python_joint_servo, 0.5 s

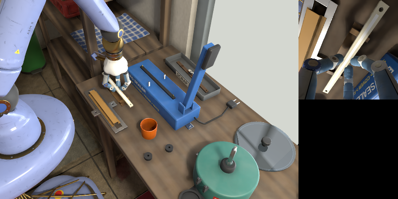R joints -3 31 11 120 -10 30 21, 441 84 836, -1 1 -100, 100 -1 -1, 14, tips 0 -19 147, 10 7 146, -12 8 146. Torso joints 519. Base. Camera 112 -604 1562, 39 56 -73, 82 -57 0
arm.servo_j([-0.048, 0.537, 0.190, 2.101, -0.174, 0.523, 0.368])
arm.gripper.move(0.014)
arm.move_thumb(0.000, -0.019, 0.147)
arm.move_index(0.010, 0.007, 0.146)
arm.move_middle(-0.012, 0.008, 0.146)
torso.move(0.519)
base.move(0.000, 0.000, 0.000)

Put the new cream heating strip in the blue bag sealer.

arm.servo_j([0.004, 0.410, 0.226, 2.047, -0.123, 0.703, 0.304])
arm.gripper.move(0.000)
arm.move_thumb(0.000, -0.014, 0.145)
arm.move_index(0.009, 0.003, 0.144)
arm.move_middle(-0.011, 0.006, 0.145)
